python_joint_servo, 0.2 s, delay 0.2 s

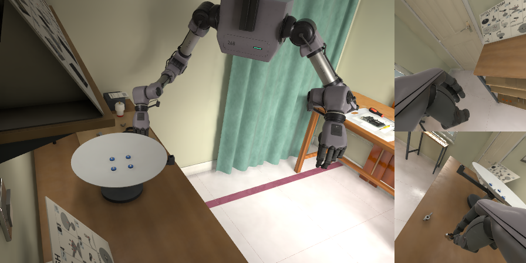R joints -20 30 108 47 -52 -32, 354 -347 75, 0 1 -100, 83 56 0, 0, tips 14 39 124, 21 51 126, 5 44 67, -11 40 59, -27 38 54. L joints -1 43 124 27 -82 33, 461 419 307, 0 0 -100, -98 -20 0, 23, tips 15 -28 124, 22 -66 125, 5 -65 125, -11 -40 66, -27 -38 60. Torso joints 630. Base. Camera 1393 340 857, -80 -32 -50, -42 90 9
right.servo_j([-0.354, 0.516, 1.883, 0.816, -0.915, -0.561])
right.gripper.move(0.000)
right.move_thumb(0.014, 0.039, 0.124)
right.move_index(0.021, 0.051, 0.126)
right.move_middle(0.005, 0.044, 0.067)
right.move_ring(-0.011, 0.040, 0.059)
right.move_little(-0.027, 0.038, 0.054)
left.servo_j([-0.024, 0.748, 2.166, 0.467, -1.433, 0.574])
left.gripper.move(0.023)
left.move_thumb(0.015, -0.028, 0.124)
left.move_index(0.022, -0.066, 0.125)
left.move_middle(0.005, -0.065, 0.125)
left.move_ring(-0.011, -0.040, 0.066)
left.move_little(-0.027, -0.038, 0.060)
torso.move(0.630)
base.move(0.000, 0.000, 0.000)

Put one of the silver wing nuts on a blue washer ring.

right.servo_j([-0.205, 0.613, 2.037, 0.930, -1.145, -0.472])
right.move_thumb(0.017, 0.048, 0.121)
right.move_index(0.020, 0.042, 0.122)
right.move_middle(0.005, 0.044, 0.063)
right.move_ring(-0.012, 0.042, 0.056)
right.move_little(-0.027, 0.039, 0.052)
left.servo_j([-0.023, 0.748, 2.165, 0.466, -1.433, 0.573])
left.move_ring(-0.012, -0.040, 0.066)
